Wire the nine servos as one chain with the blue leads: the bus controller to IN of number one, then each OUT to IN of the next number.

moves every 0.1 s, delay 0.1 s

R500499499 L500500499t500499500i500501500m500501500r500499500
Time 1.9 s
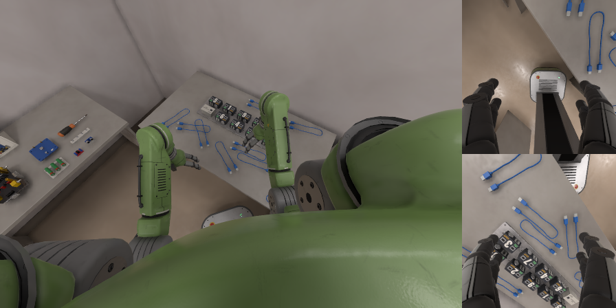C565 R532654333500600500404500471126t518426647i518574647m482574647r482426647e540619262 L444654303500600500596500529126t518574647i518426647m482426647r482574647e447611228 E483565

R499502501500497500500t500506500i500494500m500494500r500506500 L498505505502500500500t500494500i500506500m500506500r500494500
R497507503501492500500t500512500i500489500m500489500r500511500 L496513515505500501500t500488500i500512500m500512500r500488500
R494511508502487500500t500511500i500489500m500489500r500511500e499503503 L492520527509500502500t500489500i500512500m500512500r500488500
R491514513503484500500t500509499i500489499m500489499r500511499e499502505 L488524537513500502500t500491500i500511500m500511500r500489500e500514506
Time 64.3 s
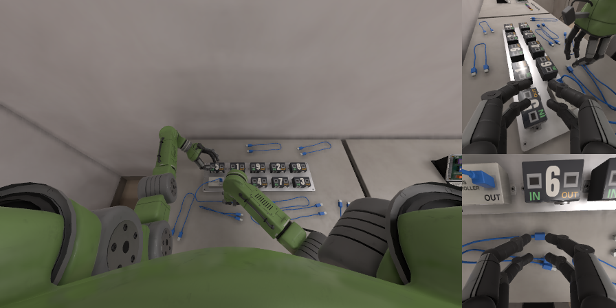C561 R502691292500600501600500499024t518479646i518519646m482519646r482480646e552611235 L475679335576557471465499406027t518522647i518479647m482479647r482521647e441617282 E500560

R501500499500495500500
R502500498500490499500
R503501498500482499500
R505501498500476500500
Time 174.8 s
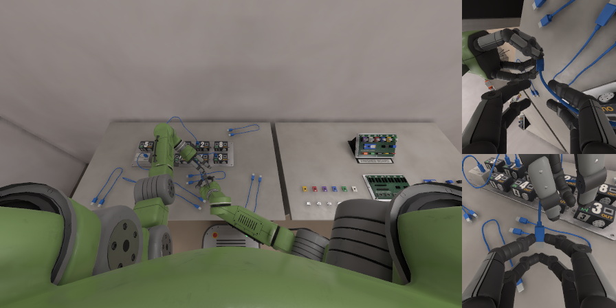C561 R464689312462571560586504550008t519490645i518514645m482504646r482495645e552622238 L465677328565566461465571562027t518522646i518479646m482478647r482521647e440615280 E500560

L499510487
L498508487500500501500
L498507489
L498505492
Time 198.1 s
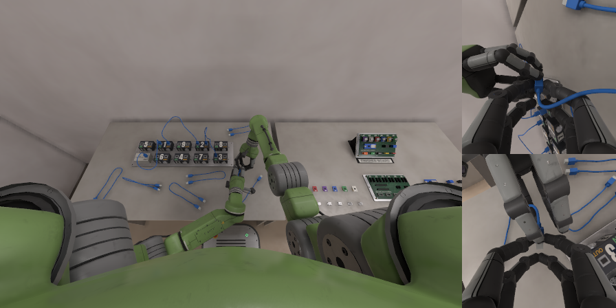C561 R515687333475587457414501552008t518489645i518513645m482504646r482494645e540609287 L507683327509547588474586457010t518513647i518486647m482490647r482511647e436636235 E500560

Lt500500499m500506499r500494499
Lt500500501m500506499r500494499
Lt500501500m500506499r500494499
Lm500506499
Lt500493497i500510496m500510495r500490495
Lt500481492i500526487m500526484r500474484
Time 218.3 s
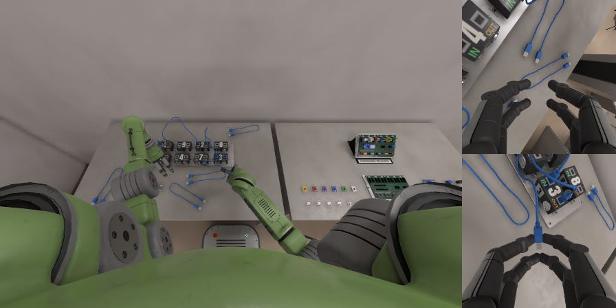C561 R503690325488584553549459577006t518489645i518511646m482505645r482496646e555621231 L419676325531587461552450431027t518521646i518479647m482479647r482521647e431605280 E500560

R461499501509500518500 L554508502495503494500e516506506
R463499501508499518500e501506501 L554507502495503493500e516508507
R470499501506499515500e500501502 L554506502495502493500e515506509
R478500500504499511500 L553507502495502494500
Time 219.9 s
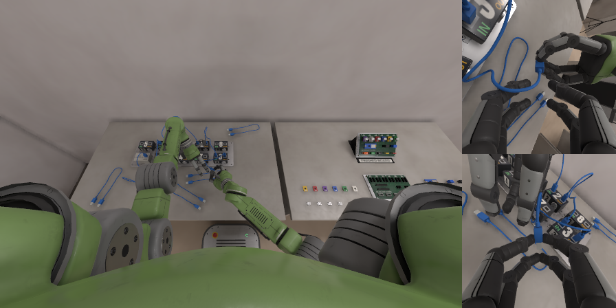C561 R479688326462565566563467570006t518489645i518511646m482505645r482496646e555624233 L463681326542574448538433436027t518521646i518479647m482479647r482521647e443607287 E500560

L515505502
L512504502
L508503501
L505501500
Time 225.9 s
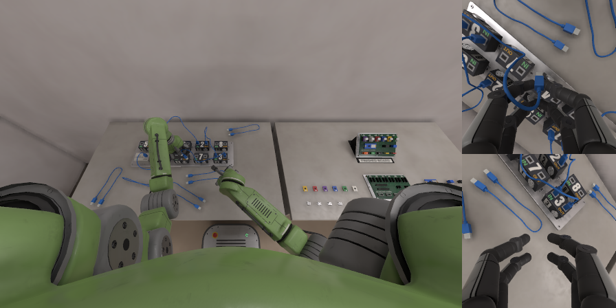C561 R492678317489587547562469572027t518479647i518522647m482522647r482479647e554614234 L431679352513598511419517444008t518512645i518488645m482495647r482504647e441627271 E500560

L483496509513524510500
L484497509513523512500
L484500508513523513500
L485504506512521513500
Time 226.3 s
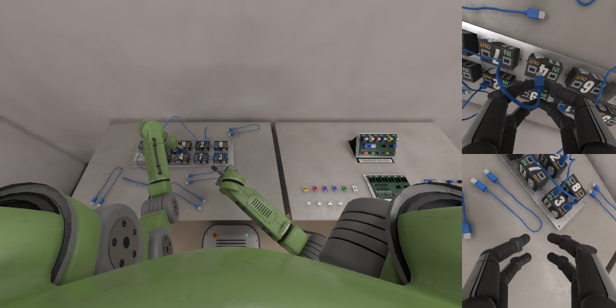C561 R492678317489587547562469572027t518479647i518522647m482522647r482479647e554614234 L423678357506596527403512479008t518512645i518488645m482495647r482504647e441631267 E500560

L490510504508514509500
L496515501503506504500
L499512500
L500505500
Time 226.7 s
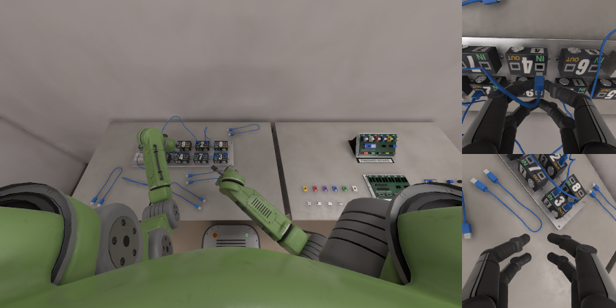C561 R492678317489587547562469572027t518479647i518522647m482522647r482479647e554614234 L418682360501593537400500501008t518512645i518488645m482495647r482504647e441634264 E500560

L501502499
hold
hold
hold
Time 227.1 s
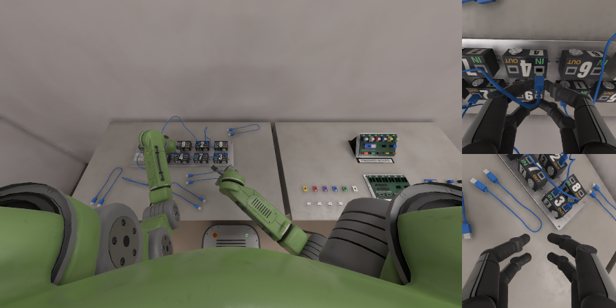C561 R492678317489587547562469572027t518479647i518522647m482522647r482479647e554614234 L418684360501593537400500501008t518512645i518488645m482495647r482504647e441634263 E500560

hold
L501503498501500500500
L501506496
L500505497
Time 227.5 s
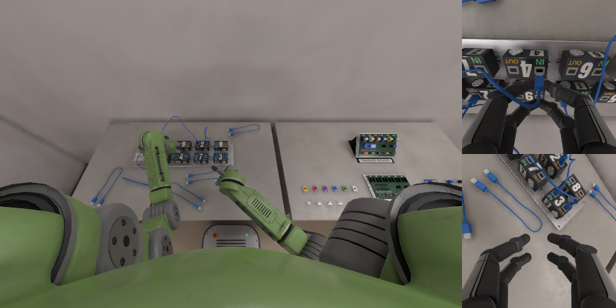C561 R492678317489587547562469572027t518479647i518522647m482522647r482479647e554614234 L419684360501593538400500501008t518512645i518488645m482495647r482504647e441634263 E500560

L500503499
L501503500500499500500
L501504501
L501505500
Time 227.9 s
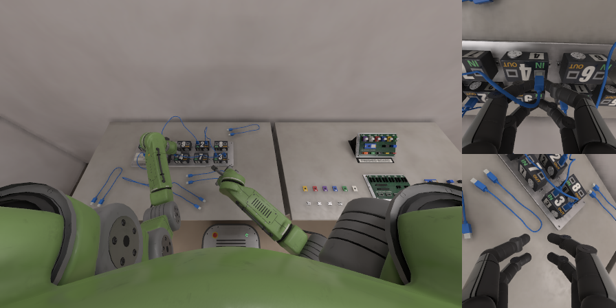C561 R492678317489587547562469572027t518479647i518522647m482522647r482479647e554614234 L419687360500592538400500500008t518512645i518488645m482495647r482504647e442635262 E500560

L500506498
L501508498
L501510498
L500510499
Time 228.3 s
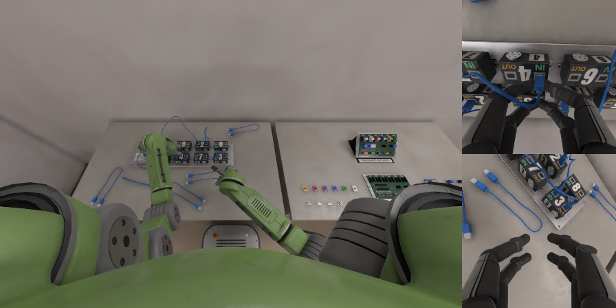C561 R492678317489587547562469572027t518479647i518522647m482522647r482479647e554614234 L418689360500592538400500500008t518512645i518488645m482495647r482504647e442635263 E500560

L500511499
L501512499
L501512498
L501509498
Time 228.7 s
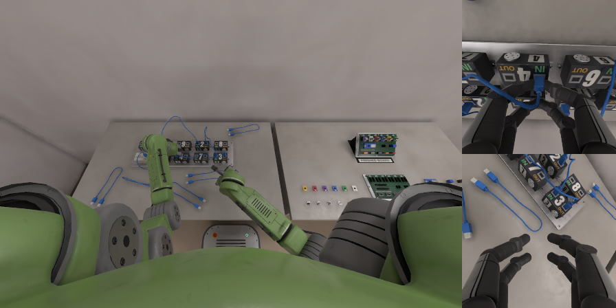C561 R492678317489587547562469572027t518479647i518522647m482522647r482479647e554614235 L418690361500592538400500500008t518512645i518488645m482495647r482504647e441635264 E500560

hold
L501506498
L501503498
L501500498
L501498498
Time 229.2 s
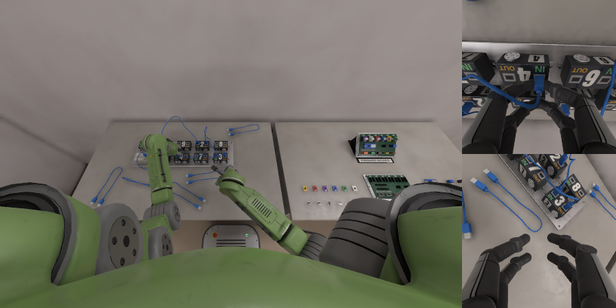C561 R492678317489587547562469572027t518479647i518522647m482522647r482479647e554614234 L418690360500592538400500500008t518512645i518488645m482495647r482504647e441635263 E500560

L501498498
hold
hold
Lt500474485i500536477m500538471r500462471
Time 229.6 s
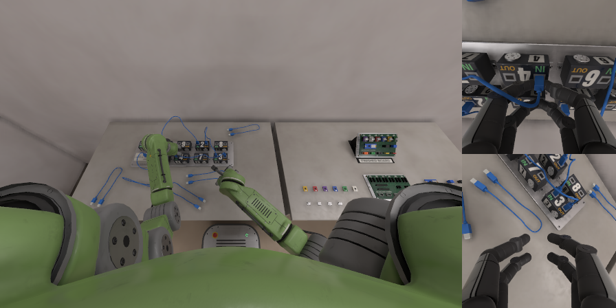C561 R492678317489587547562469572027t518479647i518522647m482522647r482479647e555614234 L419690360500593538400500500008t518512645i518488645m482495647r482504647e442635262 E500560

Lt500487494i500521490m500519487r500481487
Lt500503500i500499499m500494498r500507498
Lt501509501i500491501m500484500r500516500
Lt501509501i500490501
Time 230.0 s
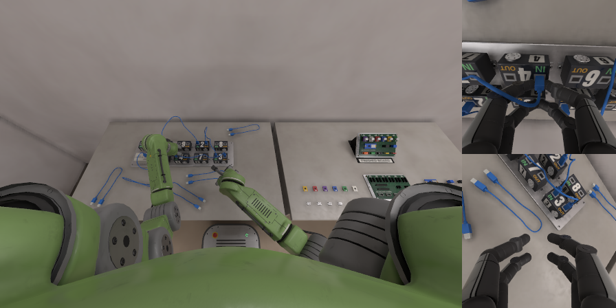C561 R492678317489587547562469572027t518479647i518522647m482522647r482479647e554614234 L419690359500592538400500500012t518515646i518487645m482493645r482507645e442635262 E500560

Lt501507501i500490502
Lt500502501i500496501
L500499499i500500501r500502500
L501497499t500505500i500496500m500494500r500507500
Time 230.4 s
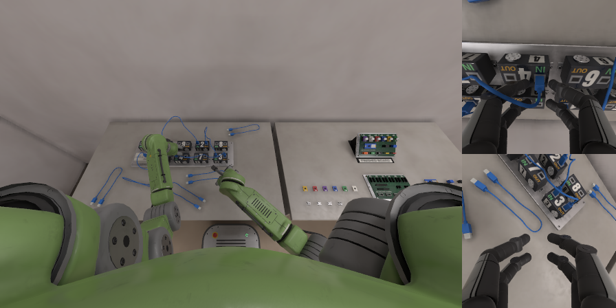C561 R492678317489587547562469572027t518479647i518522647m482522647r482479647e554614234 L419690360500592538400500500029t519522647i518477647m482480646r482520647e442635262 E500560

L502493500t500510500i500490500m500488500r500512500
L504490500t500515500i500485500m500484500r500516500
L505487500t500517500i500482500m500482500r500518500
L504485500t500517500i500482500m500482500r500518500
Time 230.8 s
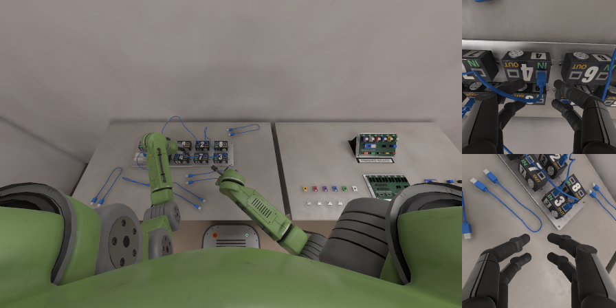C561 R492678317489587547562469572027t518479647i518522647m482522647r482479647e554614234 L420687360500592538400500500051t519534647i518467647m482467647r482533647e442635262 E500560

L503484499
L503484498
L502484498
L501484497
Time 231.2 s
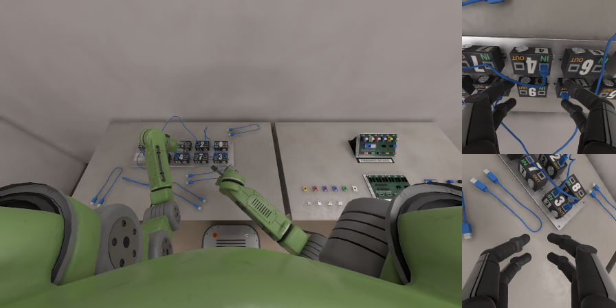C561 R492678317489587547562469572027t518479647i518522647m482522647r482479647e554614234 L421680360500592538400500500080t519548647i518452647m482452647r482548647e442634262 E500560

L501484497
L501485496
L501484496
L500484496
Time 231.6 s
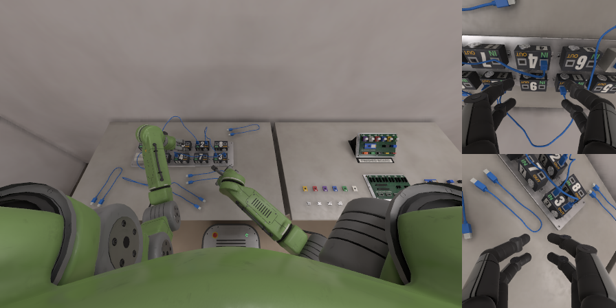C561 R492678317489587547562469572027t518479647i518522647m482522647r482479647e554614234 L421673358500592538400500500080t519548647i518452647m482452647r482548647e442633262 E500560

L500484496
L501485496
L500484497
L500484497
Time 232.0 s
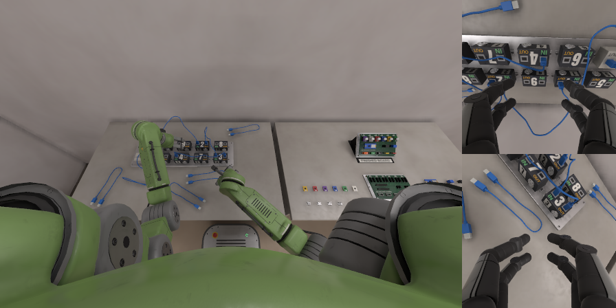C561 R492678317489587547562469572027t518479647i518522647m482522647r482479647e554614234 L421667357500592538400500500080t519548647i518452647m482452647r482548647e442631262 E500560

L500484496
L500486496
L501489497
L501493498
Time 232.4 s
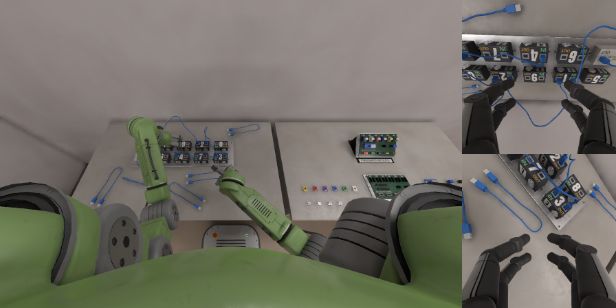C561 R492678317489587547562469572027t518479647i518522647m482522647r482479647e554614234 L421660356500592538400500500080t519548647i518452647m482452647r482548647e442630263 E500560

hold
L500499499
hold
hold
B501503500
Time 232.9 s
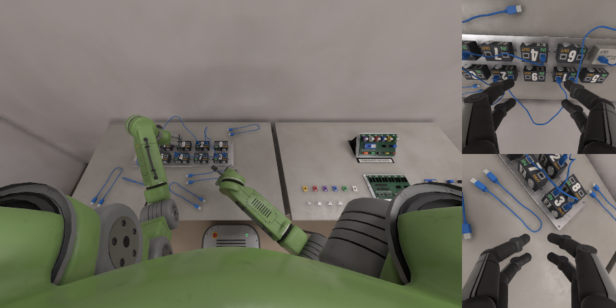C561 R492678317489587547562469572027t518479647i518522647m482522647r482479647e554614234 L421659356500592538400500500080t519548647i518452647m482452647r482548647e442629263 E500560

B503511500
B505522500
B508533500
B510543500
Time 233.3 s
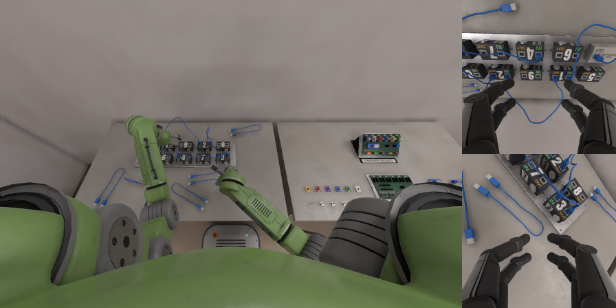C561 R491678317488587547563470572027t518479647i518522647m482522647r482479647e553614234 L420659356500592538400499500080t519548647i518452647m482452647r482548647e441629263 E500560

B512550500
B513554500
B513556500
B513555500
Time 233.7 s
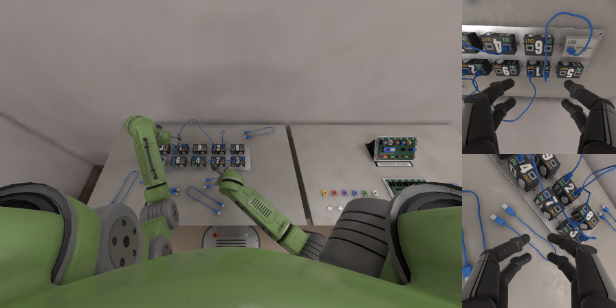C561 R492678317489587547562469572027t518479647i518522647m482522647r482479647e558614233 L421660356501592538400500500080t519548647i518452647m482452647r482548647e445629262 E500560

B512550500
B510544501
B508535501
B506525500
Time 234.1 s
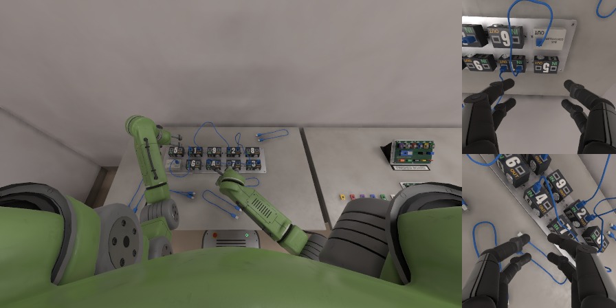C561 R493678316489587547562469572027t518479647i518522647m482522647r482479647e558614233 L422660355501593538400501500080t519548647i518452647m482452647r482548647e445629262 E500560

B504514500
hold
hold
hold
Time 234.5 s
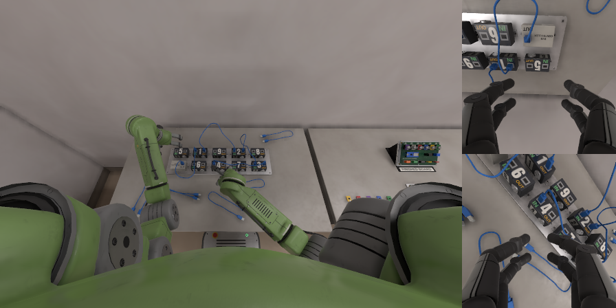C561 R493678316489587547562469572027t518479647i518522647m482522647r482479647e556614233 L422660355501593538400500500080t519548647i518452647m482452647r482548647e443629263 E500560

L500499499
hold
hold
hold
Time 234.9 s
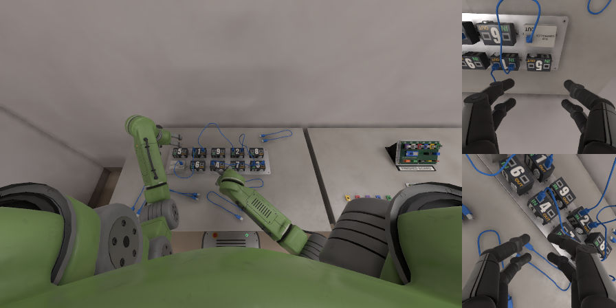C561 R492678317489587547562469572027t518479647i518522647m482522647r482479647e554614234 L421659356500592538400500500080t519548647i518452647m482452647r482548647e441629263 E500560

hold
hold
hold
R504499498502496498500 L507501496499496498500t500494500i500505500m500505500r500495500
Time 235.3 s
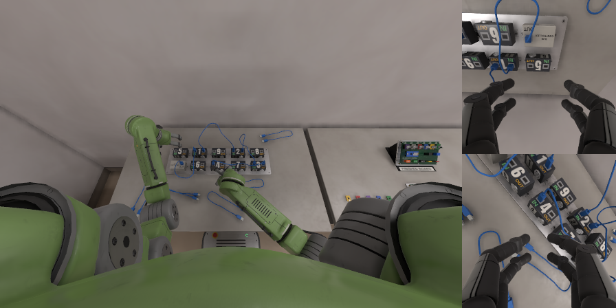C561 R492678317489587547562469572027t518479647i518522647m482522647r482479647e554614234 L421659356500592538400500500080t519548647i518452647m482452647r482548647e442629263 E500560

R506498496505492495500e509508492 L515504492498491496500t500489500i500510500m500511500r500489500e502499498
R510498493509486492500 L525507485497484494500t500489500i500511500m500512500r500488500
R515497491512481488500 L534509480496478492500t500490500i500511500m500512500r500488500
R517496490513479486500 L539509478495475492500t500489500i500512500m500512500r500488500
